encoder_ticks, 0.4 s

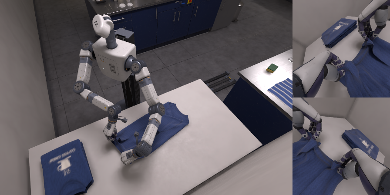R joints 69 -19 -87 68 30 -85 98, 512 261 90, 2 17 -98, 99 -11 0, 2, tips 17 40 123, 21 57 125, 4 58 124, -12 53 122, -27 55 109. L joints 36 44 -8 70 75 -88 -47, 583 417 89, -10 -10 -99, -71 71 0, 2, tips 17 -41 122, 21 -58 125, 4 -58 124, -12 -55 122, -27 -56 109. Torso joints 692. Base. Camera 790 669 1183, -52 -27 -81, -47 88 0
2832,1829,1055,2818,2393,1085,3157,2,17,40,123,21,57,125,4,58,124,-12,53,122,-27,55,109,2463,2550,1954,2840,2903,1050,1515,2,17,-41,122,21,-58,125,4,-58,124,-12,-55,122,-27,-56,109,692,0,0,2048

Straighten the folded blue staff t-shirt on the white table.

2847,1826,1075,2847,2402,1046,3157,0,17,49,120,20,51,123,4,56,124,-12,53,121,-28,56,109,2464,2568,1965,2871,2916,1024,1541,0,16,-49,119,20,-53,123,4,-56,124,-12,-55,122,-27,-56,109,692,0,0,2048
